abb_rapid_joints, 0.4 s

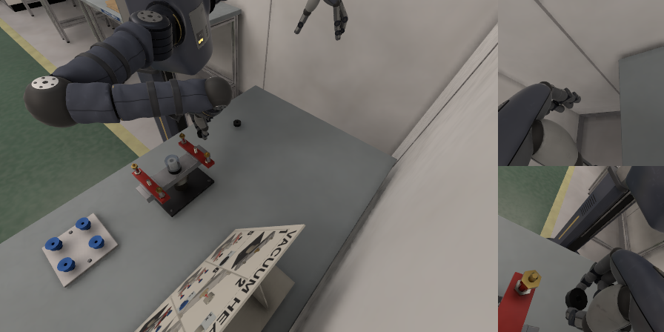R joints 78 97 -85 131 122 -94 -105, 230 -342 79, 1 0 -100, -75 66 -1, 12, tips 15 28 124, 15 65 126, 6 44 65, -10 41 58, -22 41 52. L joints 112 4 -79 85 -107 99 -102, 523 -84 313, 0 0 -100, -100 0 0, 96, tips 15 12 123, 21 -106 124, 4 -106 125, -13 -107 122, -28 -104 102. Torso joints 621. Base. Camera 487 -830 587, -12 61 -78, 97 23 3
T_ROB_R: MoveAbsJ [78.4,97.1,-84.9,131.0,122.0,-93.8,-105.3], vmax, fine, tool0;
T_ROB_R: g_MoveTo 12.0;
T_ROB_R: Set_thumb [15.3,27.5,124.3];
T_ROB_R: Set_index [14.8,65.3,125.7];
T_ROB_R: Set_middle [6.2,43.6,64.8];
T_ROB_R: Set_ring [-9.8,40.7,57.8];
T_ROB_R: Set_little [-21.5,40.7,52.1];
T_ROB_L: MoveAbsJ [111.5,3.9,-78.6,84.6,-106.5,98.5,-102.1], vmax, fine, tool0;
T_ROB_L: g_MoveTo 96.0;
T_ROB_L: Set_thumb [15.1,12.0,123.1];
T_ROB_L: Set_index [21.1,-105.7,124.2];
T_ROB_L: Set_middle [4.0,-106.2,125.3];
T_ROB_L: Set_ring [-12.6,-106.9,121.5];
T_ROB_L: Set_little [-28.1,-104.4,102.2];
Set_torso [621.3];
Set_base [0.0,0.0,0.0];

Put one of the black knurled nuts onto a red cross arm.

T_ROB_R: MoveAbsJ [84.0,97.2,-77.8,130.6,130.7,-102.4,-99.8], vmax, fine, tool0;
T_ROB_R: g_MoveTo 0.0;
T_ROB_R: Set_thumb [15.7,39.1,121.5];
T_ROB_R: Set_index [16.4,53.4,122.6];
T_ROB_R: Set_middle [6.2,45.6,62.6];
T_ROB_R: Set_ring [-10.7,42.2,55.8];
T_ROB_R: Set_little [-21.6,42.0,50.3];
T_ROB_L: MoveAbsJ [111.5,3.9,-78.6,84.6,-106.6,98.5,-102.1], vmax, fine, tool0;
